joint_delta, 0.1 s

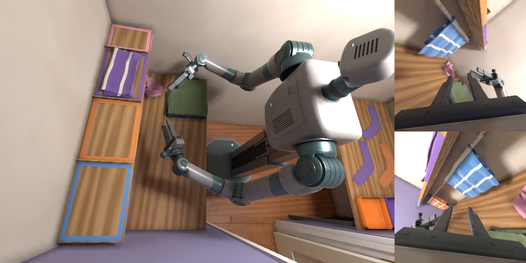R joints -3 19 17 104 84 -64 -2, 580 -285 238, 68 69 -27, 16 -49 -85, 45. L joints 11 10 -21 95 79 -53 -3, 584 -55 229, 33 -92 -21, -38 -33 86, 45. Torso joints 940. Base. Camera 577 339 1202, -16 -35 -92, -98 -1 17

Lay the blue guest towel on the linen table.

R511507482464478516388500 L509500482473462522414500 B500500500
